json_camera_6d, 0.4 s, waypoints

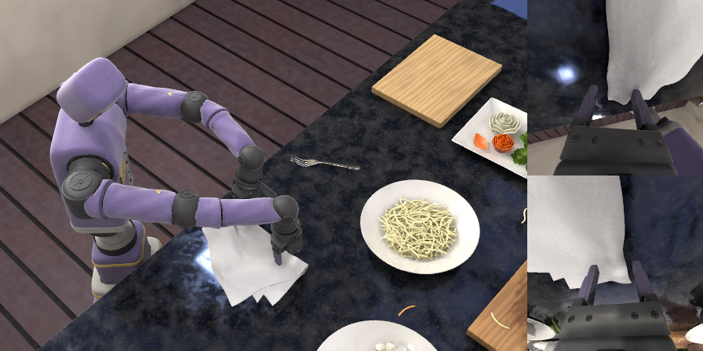R 59 194 1689, 6 65 75, 76 -52 39, 49. L -53 94 1784, -14 77 62, -75 33 -57, 49. Camera 1440, -6 -65 -75
{"right": {"position": [0.059, 0.194, 1.689], "rotation": [-0.646, -0.550, 0.529, 0.761, -0.520, 0.389], "gripper": 0.049}, "left": {"position": [-0.053, 0.094, 1.784], "rotation": [0.647, 0.545, -0.533, -0.750, 0.330, -0.573], "gripper": 0.049}}

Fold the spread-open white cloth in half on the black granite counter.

{"right": {"position": [0.053, 0.150, 1.638], "rotation": [-0.603, -0.578, 0.549, 0.795, -0.489, 0.358], "gripper": 0.050}, "left": {"position": [-0.050, 0.051, 1.746], "rotation": [0.585, 0.581, -0.566, -0.799, 0.296, -0.523], "gripper": 0.050}}
